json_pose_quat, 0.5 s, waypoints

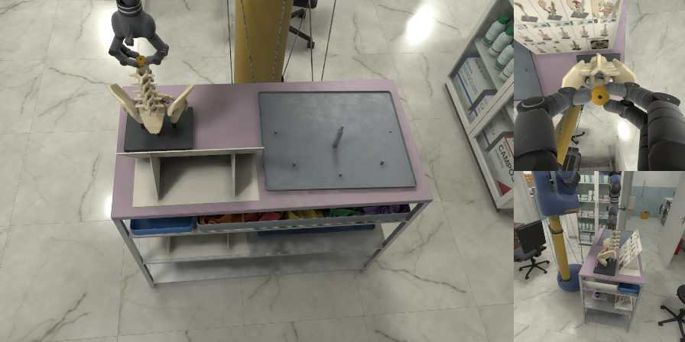R 178 -826 1251, 1 -2 -100, -70 -71 1, 18, tips 0 -22 158, 15 19 160, -15 17 159. Base. Camera 1012 -1221 2159, -34 38 -86, 67 74 6
{"arm": {"position": [0.178, -0.826, 1.251], "rotation": [0.008, 0.925, -0.380, 0.009], "gripper": 0.018, "thumb": [0.000, -0.022, 0.158], "index": [0.015, 0.019, 0.160], "middle": [-0.015, 0.017, 0.159]}, "base": [0.000, 0.000, 0.000]}

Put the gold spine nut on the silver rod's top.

{"arm": {"position": [0.178, -0.826, 1.249], "rotation": [0.011, 0.886, -0.463, 0.011], "gripper": 0.003, "thumb": [0.000, -0.015, 0.155], "index": [0.015, 0.013, 0.157], "middle": [-0.015, 0.012, 0.157]}}
